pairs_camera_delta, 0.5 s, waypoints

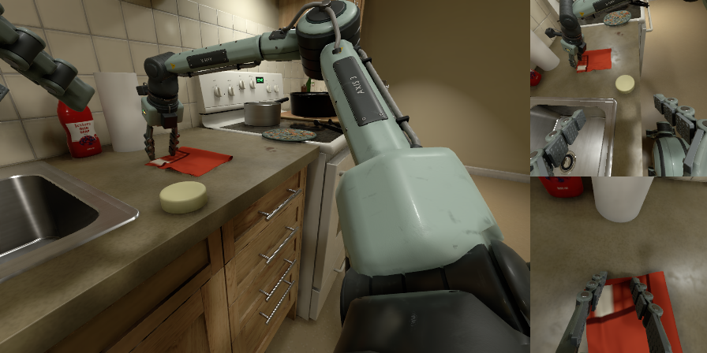R -293 -73 649, -33 65 69, 75 -27 61, 45. L -218 -74 221, 23 40 89, 94 13 -30, 116. Camera 1119, 0 -92 -39

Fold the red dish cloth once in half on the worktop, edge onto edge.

R: position x=+1 y=+1 z=+10 rotation rx=+0.1 ry=-7.5 rz=-3.0 grip=+14 | L: position x=+0 y=+0 z=+0
